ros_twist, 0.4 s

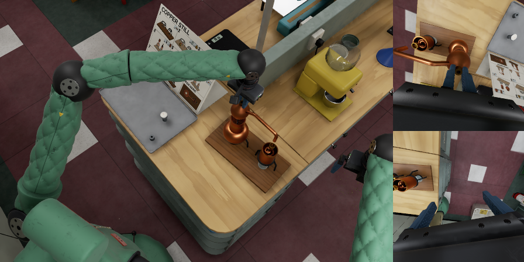R 639 -651 342, 0 0 -100, 0 -100 0, 110. L 729 -239 336, 0 1 -100, 27 96 0, 16. Camera 148 -387 1291, 39 22 -90, 47 -88 -1

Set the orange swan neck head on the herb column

right_twist: {linear: {x: 0.001, y: -0.001, z: -0.001}, angular: {x: 0.00, y: 0.00, z: 0.00}}
right_gripper: {position: 0.110}
left_twist: {linear: {x: 0.015, y: -0.008, z: -0.060}, angular: {x: 0.12, y: 0.20, z: 0.03}}
left_gripper: {position: 0.008}
